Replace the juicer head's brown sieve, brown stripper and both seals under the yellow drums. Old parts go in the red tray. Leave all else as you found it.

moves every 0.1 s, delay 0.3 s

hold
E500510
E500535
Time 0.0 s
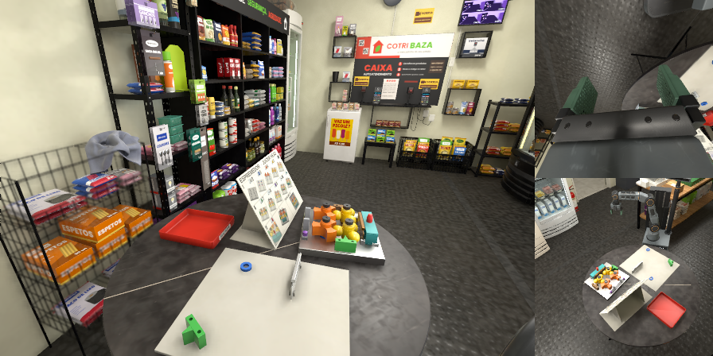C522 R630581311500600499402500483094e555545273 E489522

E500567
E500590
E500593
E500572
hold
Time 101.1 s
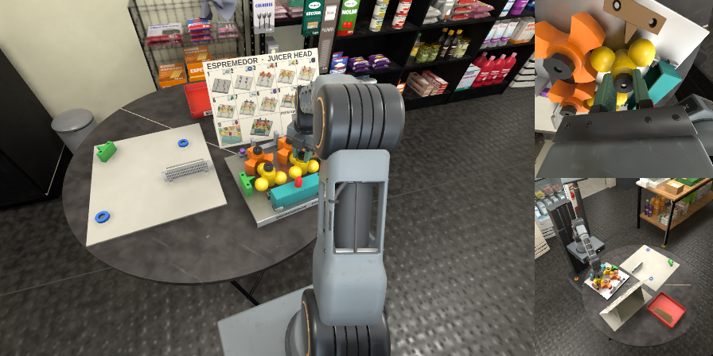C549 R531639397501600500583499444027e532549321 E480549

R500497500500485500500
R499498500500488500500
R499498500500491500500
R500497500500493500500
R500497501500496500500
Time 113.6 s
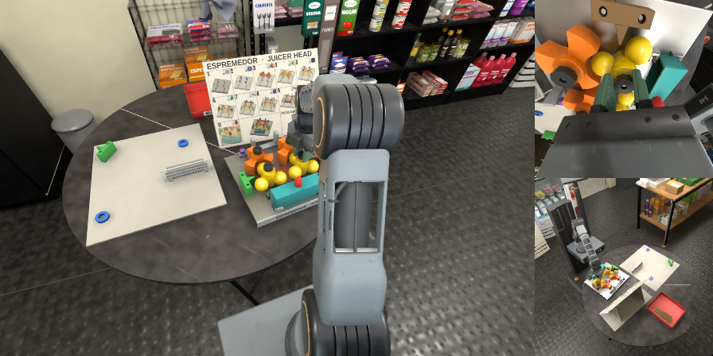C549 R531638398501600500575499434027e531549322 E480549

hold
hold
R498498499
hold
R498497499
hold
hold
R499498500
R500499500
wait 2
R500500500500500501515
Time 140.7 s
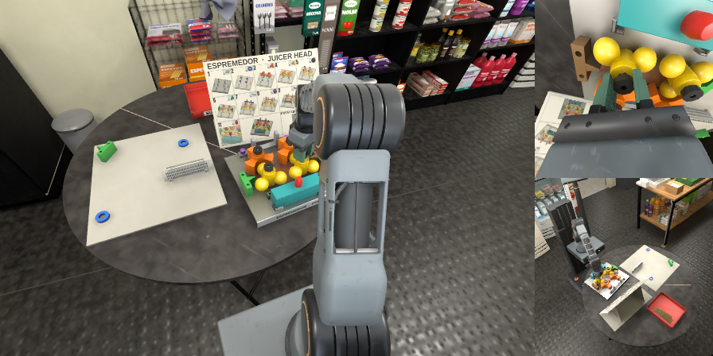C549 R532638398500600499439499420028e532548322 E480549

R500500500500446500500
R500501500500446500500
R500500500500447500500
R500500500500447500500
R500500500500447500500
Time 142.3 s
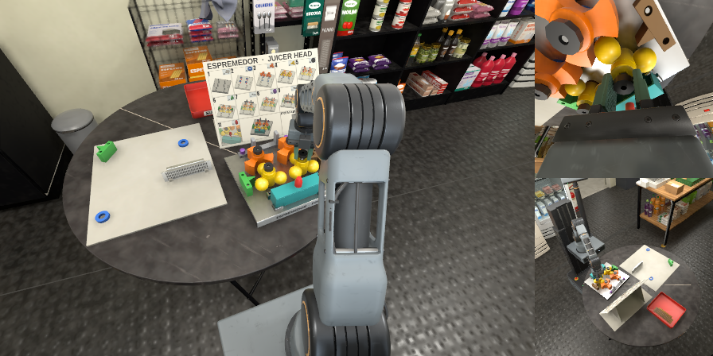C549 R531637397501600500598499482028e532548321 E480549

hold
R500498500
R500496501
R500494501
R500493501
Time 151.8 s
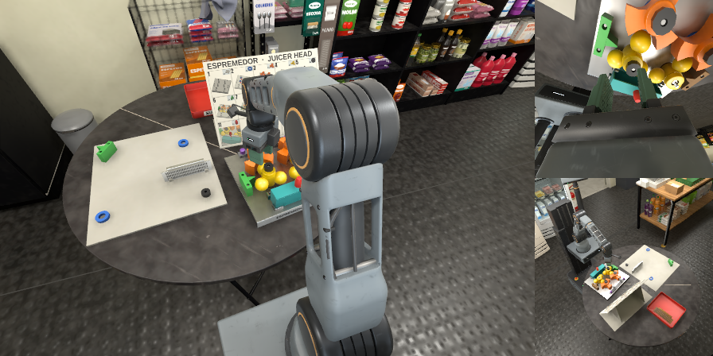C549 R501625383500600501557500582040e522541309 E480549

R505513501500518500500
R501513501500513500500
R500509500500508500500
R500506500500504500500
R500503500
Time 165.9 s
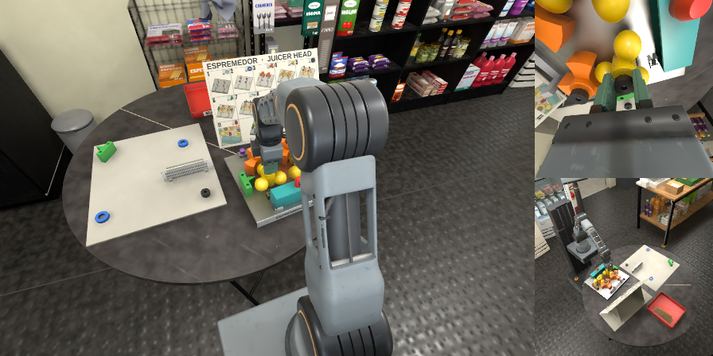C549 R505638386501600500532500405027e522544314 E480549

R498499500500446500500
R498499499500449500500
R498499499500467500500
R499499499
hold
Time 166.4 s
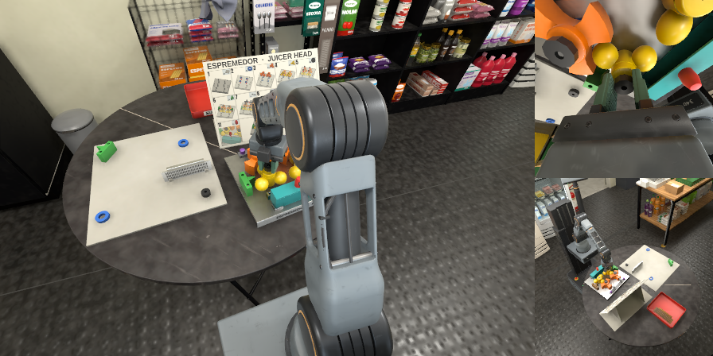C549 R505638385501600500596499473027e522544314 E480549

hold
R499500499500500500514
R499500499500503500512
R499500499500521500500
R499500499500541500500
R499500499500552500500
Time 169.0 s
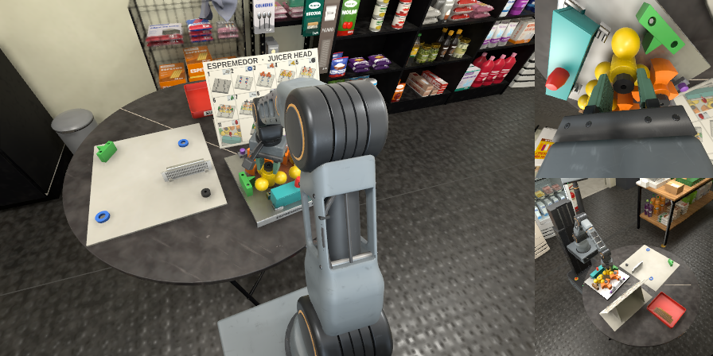C549 R506639386499600500411499545039e522544314 E480549

R500500500500554500500
R500500500500553500500
R500500500500553500500
R500499500500553500500
R500499500500554500500
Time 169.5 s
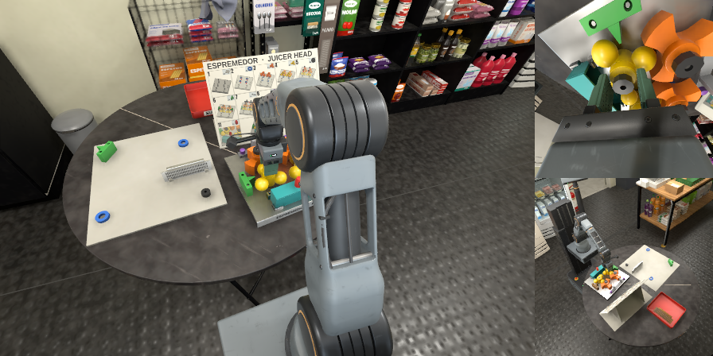C549 R505639385499600501487499599039e522544314 E480549

R500500500500554500500
R500500500500550500500
R500500500500531500500
R500499500500512500500
hold
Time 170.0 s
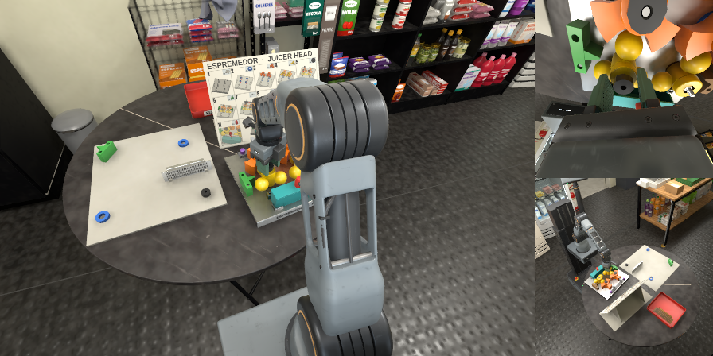C549 R505638385500600501575499566039e522544314 E480549

R500500500500500500461
hold
hold
hold
hold
hold
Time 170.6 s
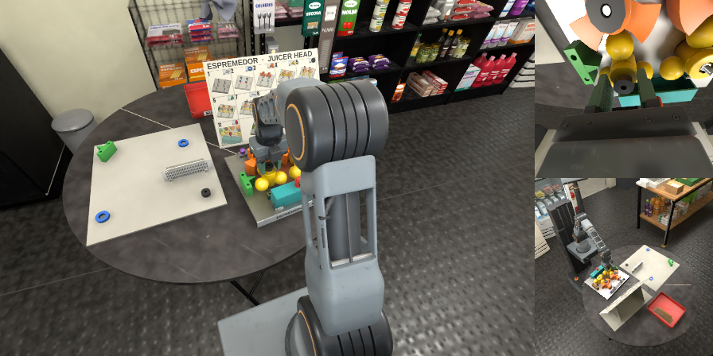C549 R505638385500600501591499542039e522544314 E480549

hold
hold
R500500500500478500500
R500500500500456500500
R501500500500447500500
R501500500500447500500
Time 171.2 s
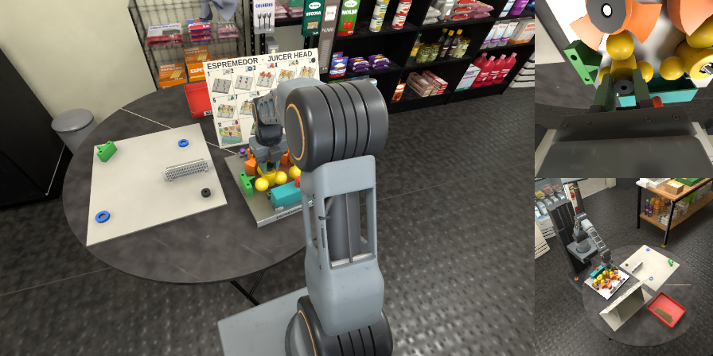C549 R505638385500600501591499542028e522544314 E480549

R501500500500447500500
R501499500500446500500
R501499501500446500500
R500499501500447500500
R500500501500447500500
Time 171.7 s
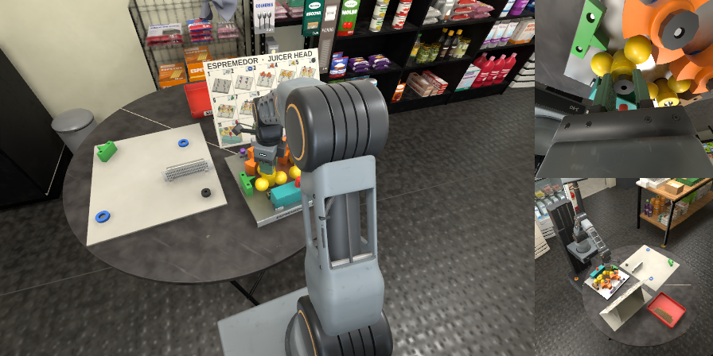C549 R505638385499600501524499597028e522544314 E480549

R500500501500446500500
R500500501500446500500
R500500502500447500500
R500500502500447500500
R500500502500446500500
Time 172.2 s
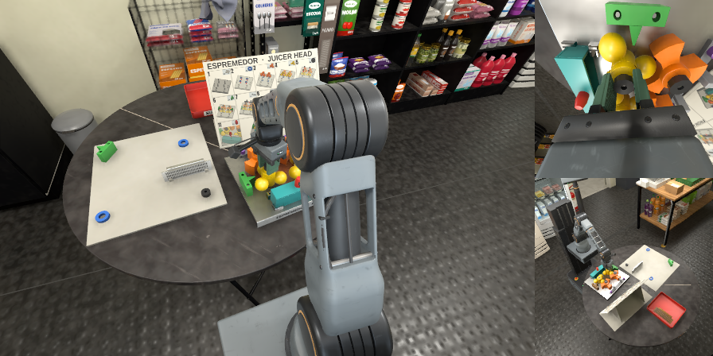C549 R505638385499600500433500574028e522544314 E480549

R499500502500446500500
R499500502500446500500
R499499502501446501500
R498499502501447501500
R498499501500447500500
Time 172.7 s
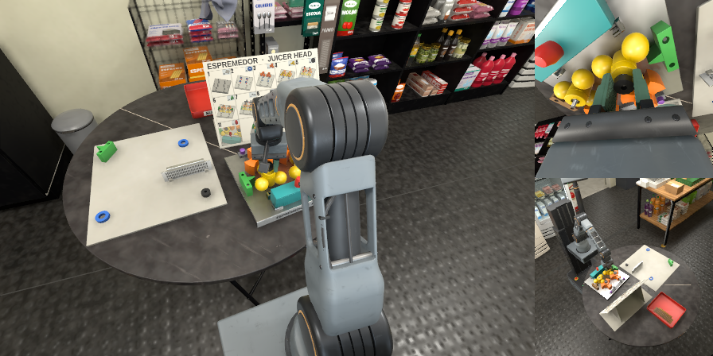C549 R506638386500600499401499486028e522544315 E480549

R499499501500446500500
R499499501500446501500
R499499501500447501500
R499499500500447501500
R499499500500446500500
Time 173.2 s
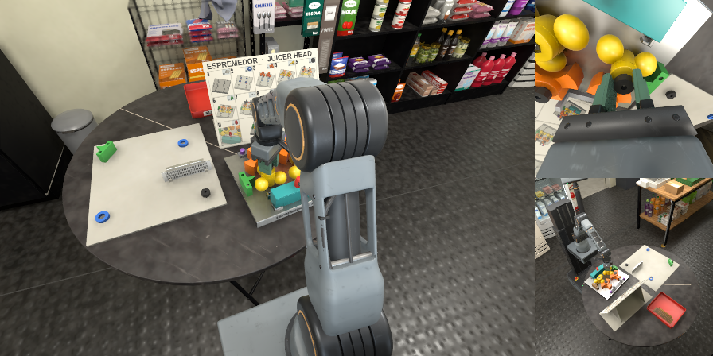C549 R505638386501600499457499410028e522544314 E480549

R499498500500446500500
R499498500500446500500
R499498500500447500500
R499498500499447500500
R500498500499446500500
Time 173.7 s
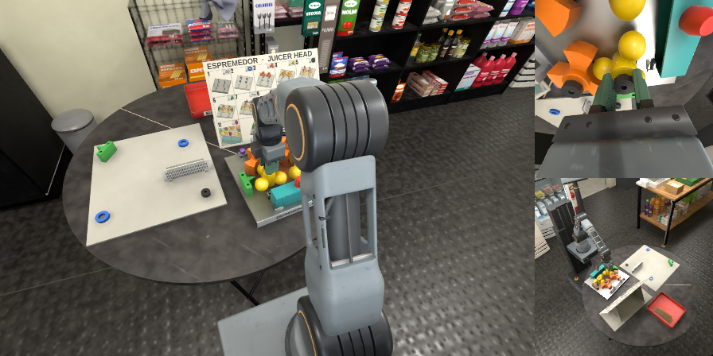C549 R505638386501600500550499414028e522544314 E480549

R500498500500450500500
R500498500500468500500
hold
R500498500500498500500
hold
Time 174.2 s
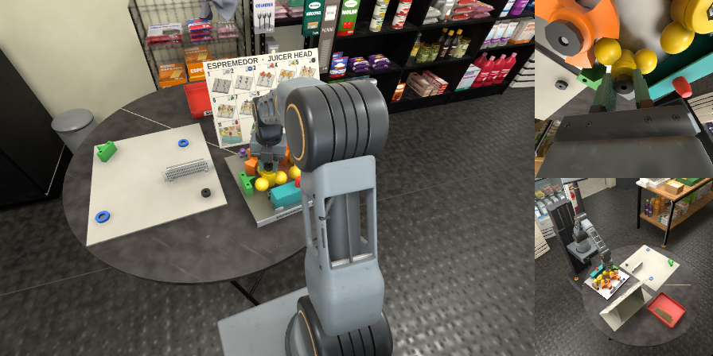C549 R505638385501600501600499491028e522544314 E480549

R500499500500500500515
R500499500500500500511
hold
R500500500
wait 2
R500500500500504500500
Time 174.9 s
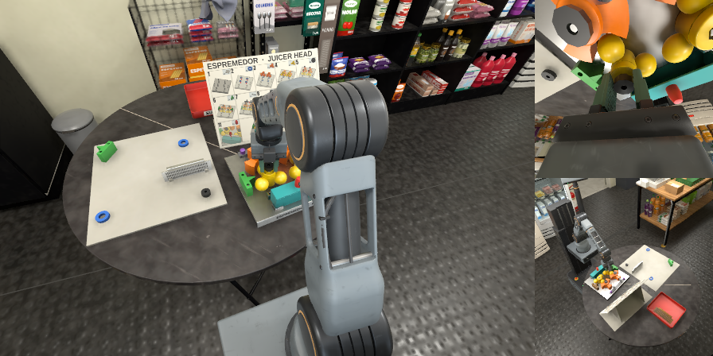C549 R505638385501600501600499502030e522544314 E480549

R500500500500522500500
R500500500500541500500
R500501500500551500500
R500501500500553500500
R501500500500554500500
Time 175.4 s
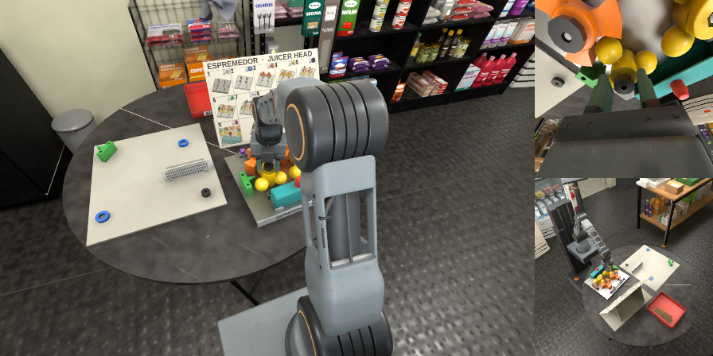C549 R505638385501600500598499481039e522544314 E480549

R501500500500554500500
R500500500500553500500
R499500499500553500500
R499500499500554500500
R500500500500554500500
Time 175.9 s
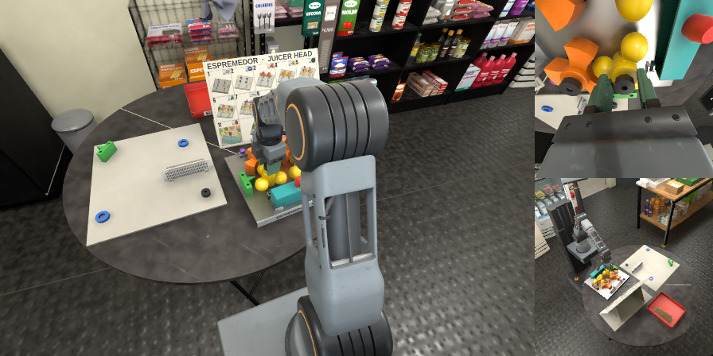C549 R505638386501600500540499408039e522544314 E480549

R500500501500553500500
R500500500500553500500
R500500500500554500500
R500500500500554501500
R500500500500553501500
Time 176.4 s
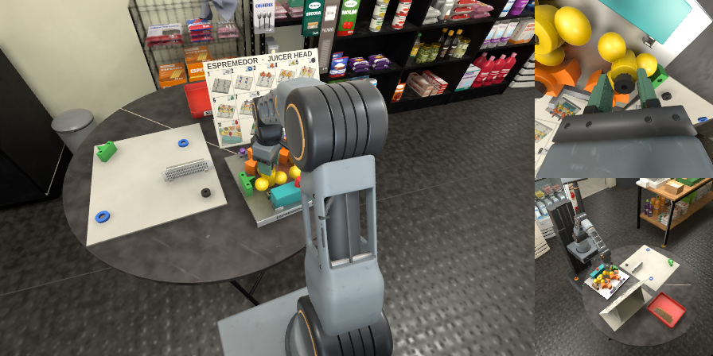C549 R505638386500600499447500416039e522544314 E480549

R500500500500553500500
R500500500500553500500
R500500501500554500500
R500499500500554500500
R500499500500553500500
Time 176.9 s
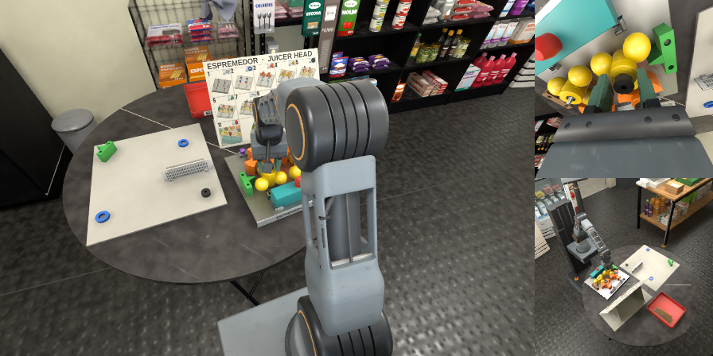C549 R506638386499600500400499497039e522544314 E480549

R500500499500553500500
R500500500500554500500
R500500500500554500500
R499500500500553500500
R499501500500553500500
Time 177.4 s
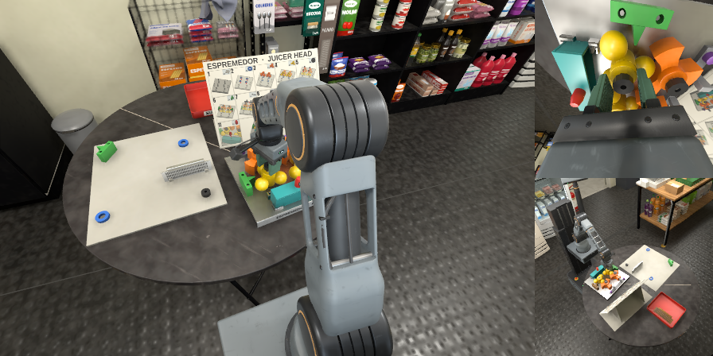C549 R506638385499600500442499581039e522544314 E480549

R500500500500553500500
R500500500500553500500
R500500499500554500500
R500500500500554500500
R501499500500550500500
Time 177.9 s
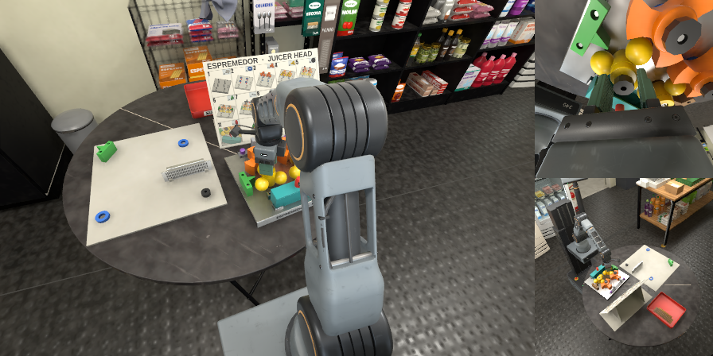C549 R505638385500600501535499594039e522544314 E480549

R501500500500532500500
R500500500
hold
R500500500500500500461
R500500500
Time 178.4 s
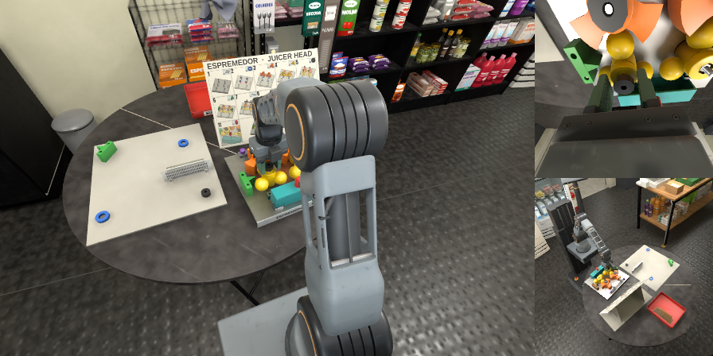C549 R505638385500600500590499543039e522544314 E480549

hold
hold
hold
hold
hold
hold
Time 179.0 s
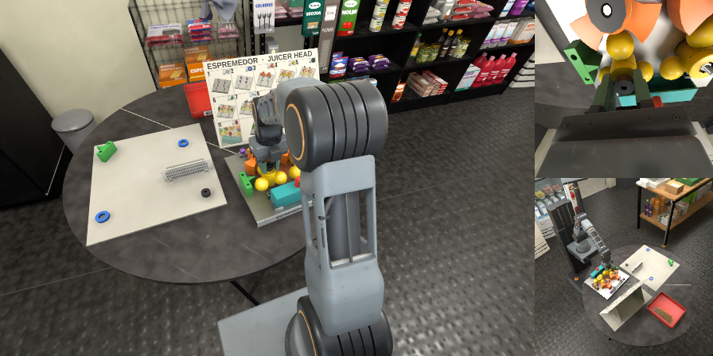C549 R505638385500600500591499542029e522544314 E480549

R500500500500477500500
R500499500500454500500
R500499500500445500500
R500498500500444500500
R500497500500444500500
R500497501500444500500
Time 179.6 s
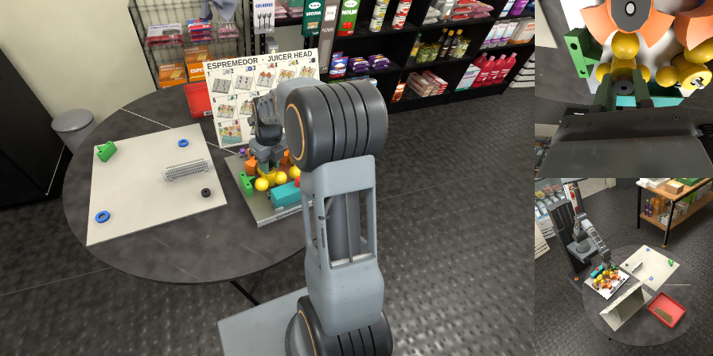C549 R505638385500600500573499569028e522544314 E480549

R500497501500444500500
R500497501500444501500
R500496501500444501500
R500498501500448500500
R500499501500467500500
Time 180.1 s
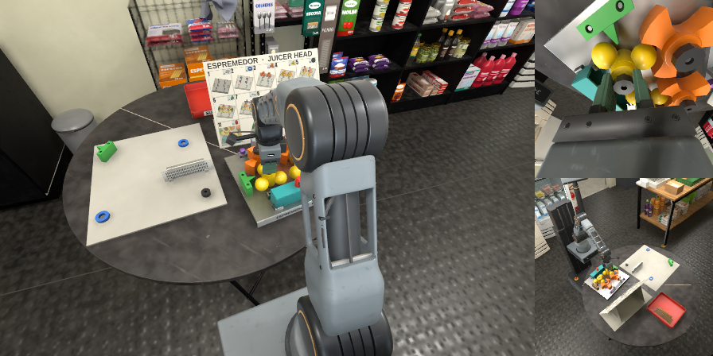C549 R505638385500600500479500598028e522544314 E480549

R500500501501487500500
R500500501501498500500
hold
R500499501
R500496501
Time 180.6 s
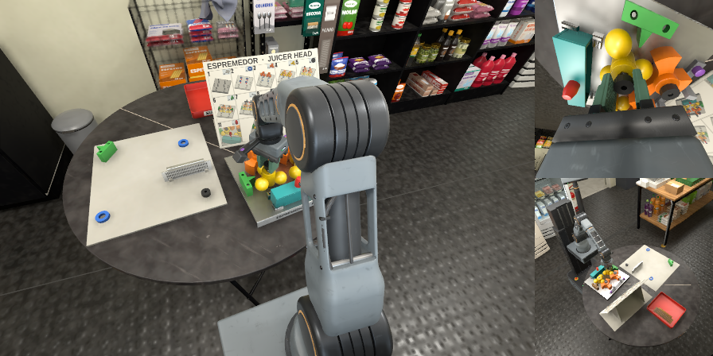C549 R505637385499600500421499561028e522544314 E480549

R499492501
R499490501
R499491501
R499495500
R500498500
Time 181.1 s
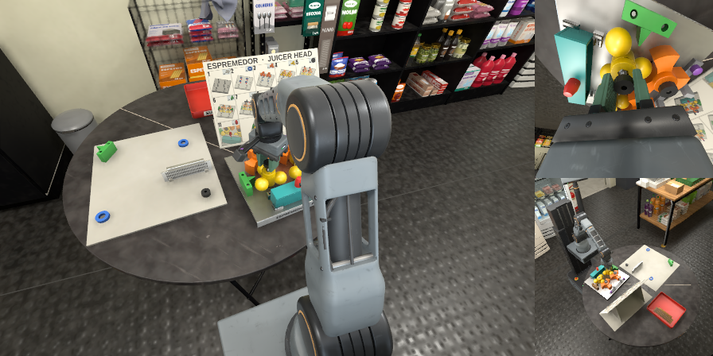C549 R505635385499600500421499561028e522544313 E480549

hold
hold
hold
R497494499500497500500
R493487498500492500500
R485482496500487500500
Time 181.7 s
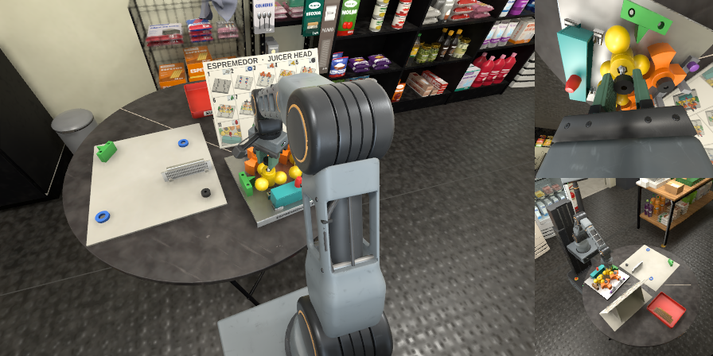C549 R505633386499600500421499561028e523543312 E480549

R477483494500484500500
R468489493499483500500
R463496493499482500500
R461501493500482500500
R460503493500482500500
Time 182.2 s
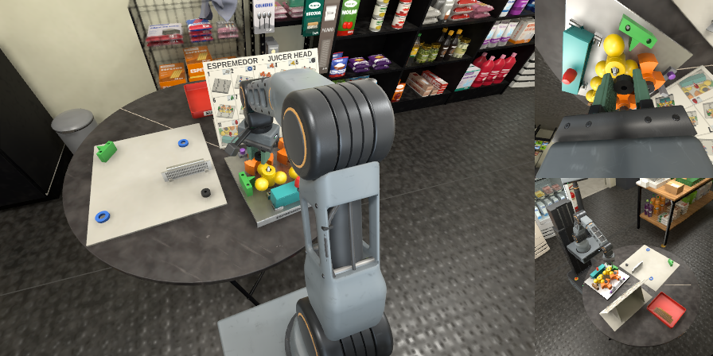C549 R498626384499600500410499544028e521542309 E480549

R460502493500482501500
R460502492500482501500
R460501492500482501500
R460503492500482500500
R460504492500482500500
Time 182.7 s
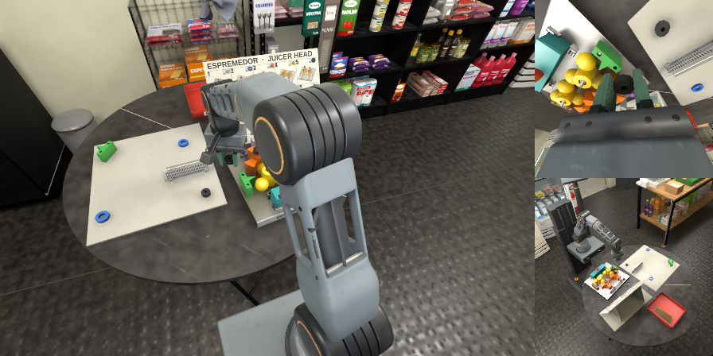C549 R477627380499600500401499512028e514544310 E480549

R460506491500482500500
R462510491500484501500
R465516491500486501500
R468523492500488500500
R470530493500489500500
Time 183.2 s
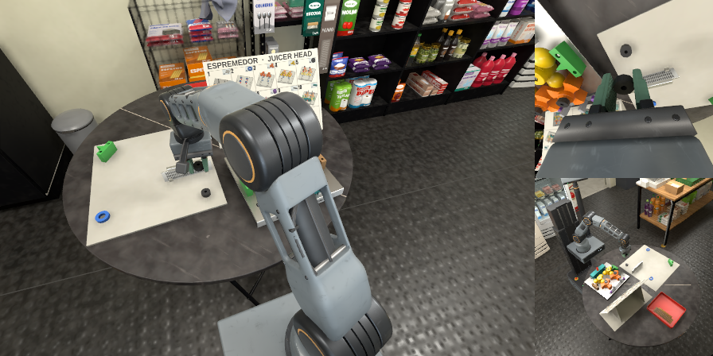C549 R455629376500600499402500479028e504548312 E480549

R476536495500492500500
R484538497500495501500
R492536499
R498532501
R501525502
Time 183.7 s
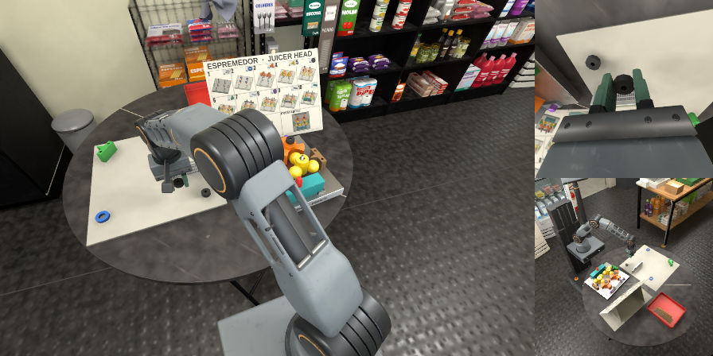C549 R440644373500600499408500461028e493557316 E480549

R501519501
R501512500
R501507500
R501504500
hold
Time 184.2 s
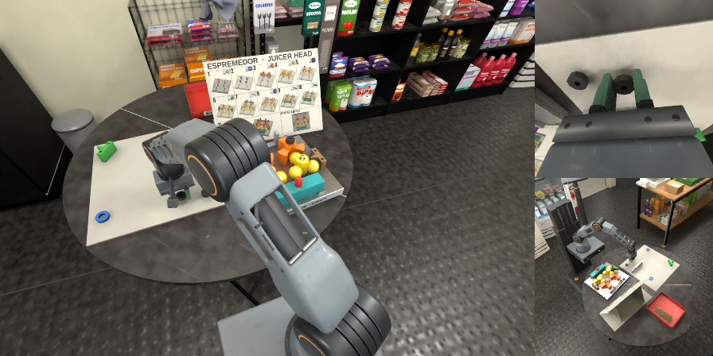C549 R439658373499600499408499460028e489563320 E480549

R500500500
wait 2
R500501500
hold
R500503500
R500504500
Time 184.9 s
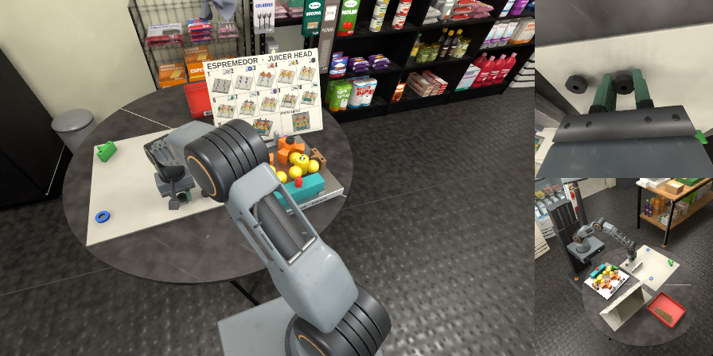C549 R439659373499600499408499460028e489564320 E480549

R500504500
R500503500
R500503500
hold
R500503500
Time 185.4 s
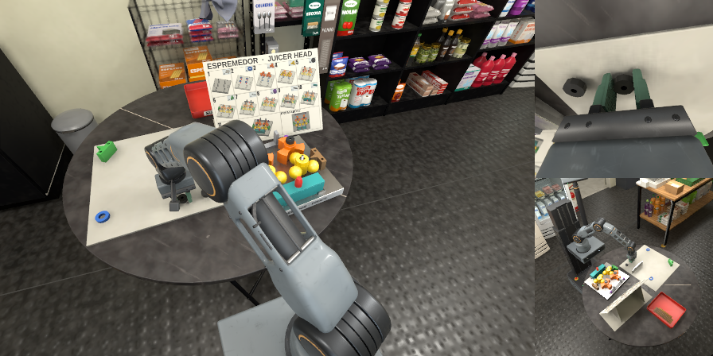C549 R439661373499600499408499460028e488565321 E480549

hold
hold
R501503500500500500514
R501503500500500500512
hold
hold
R500502500
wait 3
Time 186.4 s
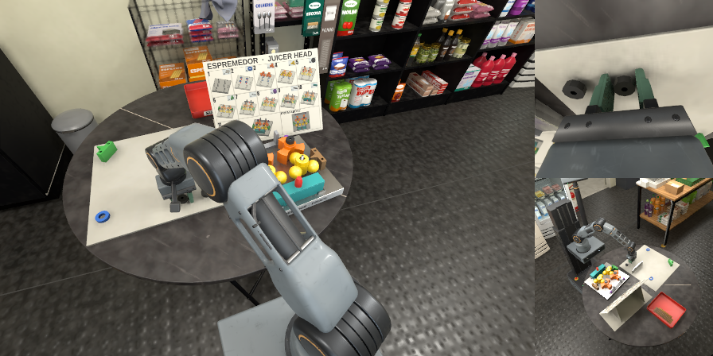C549 R439662373499600499408499460040e488565321 E480549

R500492500500499500500
R500483501500498500505
R502471502500498500500
R505463502500496500509
R511460502500489500500
R517463502500481500511
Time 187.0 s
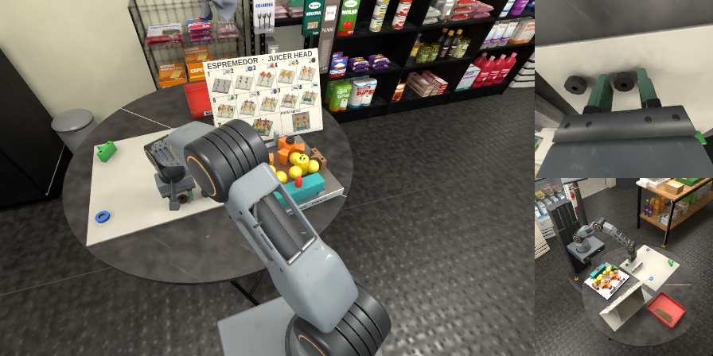C549 R439659373499600499409499459040e489564320 E480549

R523464505500477499500
R526464508500476499503
R528469509500476500500
R529476509500475500500
R534483508500475500500
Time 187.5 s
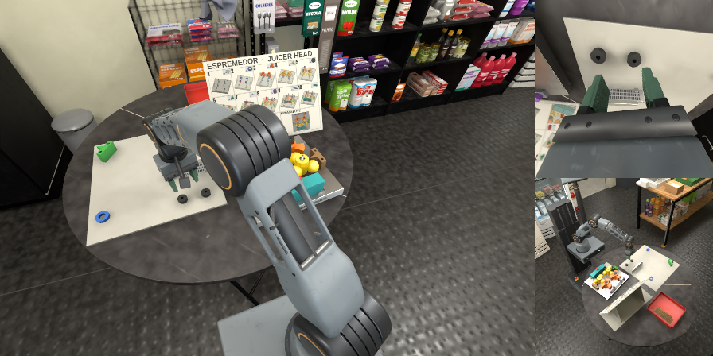C549 R446639375499600500422499438053e497554316 E480549

R538490507500475499500
R542493507500475499500
R543495507500475500500
R543496507500475500500
R542497506500475499500
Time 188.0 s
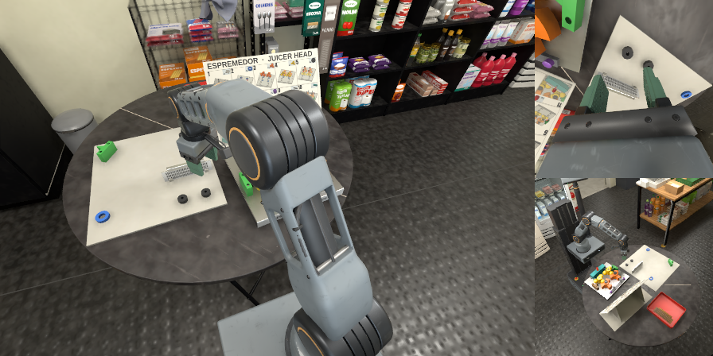C549 R463627379500600500457499410056e507547312 E480549

R542497506500475499500
R543497506500475500500
R540501506500476500500
R535505506500477499500
R528512505500483499500
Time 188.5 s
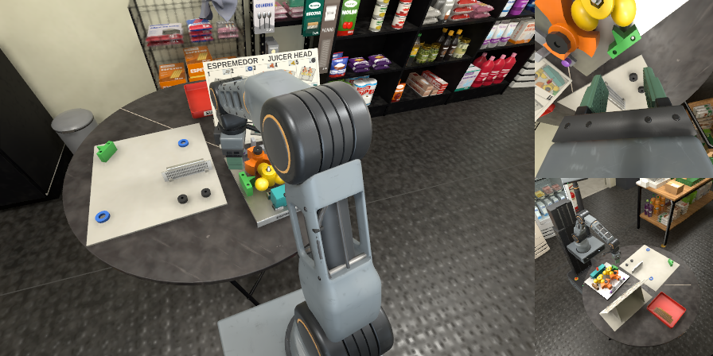C549 R485625382500600500501500400056e517543309 E480549

R522516505500489499500
R514516504500493500500
R508513503500495500500
R505509501
R503507500500499500500
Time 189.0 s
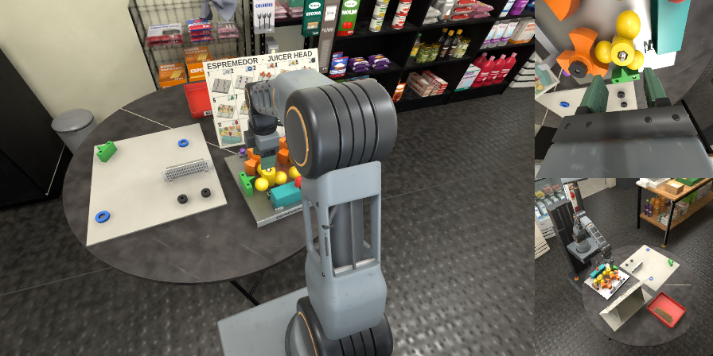C549 R502629385501600500535499406056e522542310 E480549

hold
hold
hold
R500501500
R500503501500500500503
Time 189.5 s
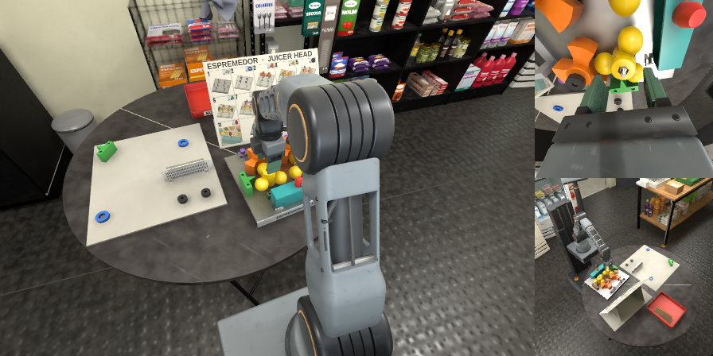C549 R505634385500600499540499408056e523543312 E480549

R500506501
R500508501500500499497
R500508500
R499508500500500500493
R500508500
R500508500
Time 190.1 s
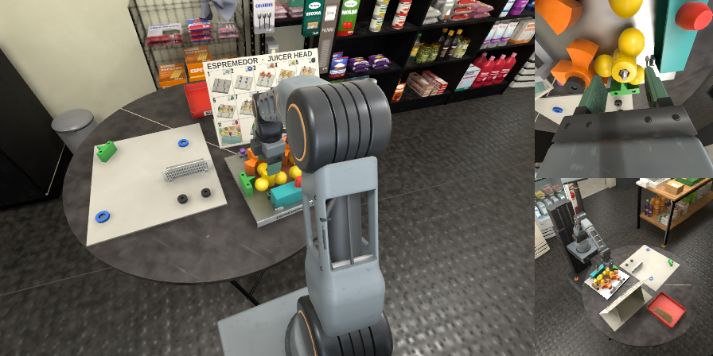C549 R505636386501600499540499408059e522544314 E480549

R500508500
R500507501
R500506501
R500504501500500500503
R500503500
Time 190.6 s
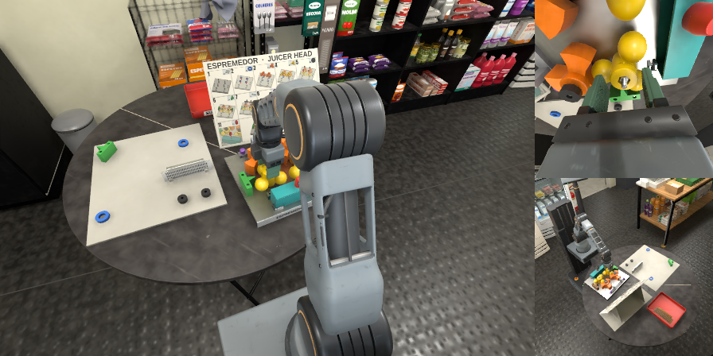C549 R505641386501600499540499408052e522545315 E480549

hold
hold
R500499500500500500497
hold
R500500500
